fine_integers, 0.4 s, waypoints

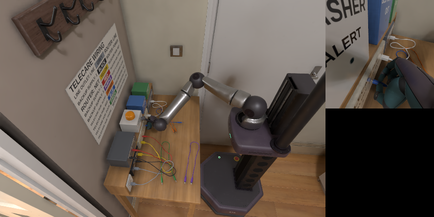R 669 -67 829, 50 1 -86, 1 -100 0, 0, tips 17 36 106, 19 55 109, 7 45 63, -10 43 56, -22 42 51. Base. Camera 394 685 1845, 14 -67 -73, -99 -13 -6
66910,-6712,82857,-30289,-136,-8196,0,1661,3573,10617,1857,5506,10858,672,4493,6251,-1007,4269,5563,-2206,4203,5071,0,0,0

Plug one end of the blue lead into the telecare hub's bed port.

67847,-6633,82882,-30285,-161,-8217,72,2101,5482,9511,2258,3601,9457,670,4469,6318,-1026,4266,5573,-2169,4203,5063,12,19,4
